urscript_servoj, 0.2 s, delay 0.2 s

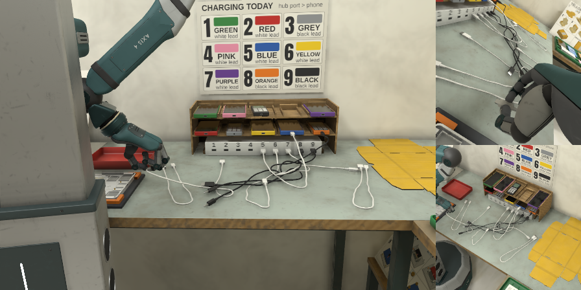R joints 86 85 145 -89 20, 100 -216 867, 21 -4 -98, -21 -98 0, 2, tips 19 34 106, 19 57 108, 7 45 63. Torso joints 847. Base. Camera -742 -263 1178, 95 -14 -29, -15 -99 -3
servoj([1.5044, 1.4824, 2.5331, -1.5462, 0.3558])
rq_move(250)
set_thumb([0.019, 0.034, 0.106])
set_index([0.019, 0.057, 0.108])
set_middle([0.007, 0.045, 0.063])
set_torso([0.847])
set_base([0.000, 0.000, 0.0000])

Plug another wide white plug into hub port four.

servoj([1.6325, 1.5153, 2.4803, -1.5033, 0.1279])
rq_move(255)
set_thumb([0.020, 0.045, 0.101])
set_index([0.021, 0.046, 0.101])
set_base([0.000, 0.000, 0.0001])
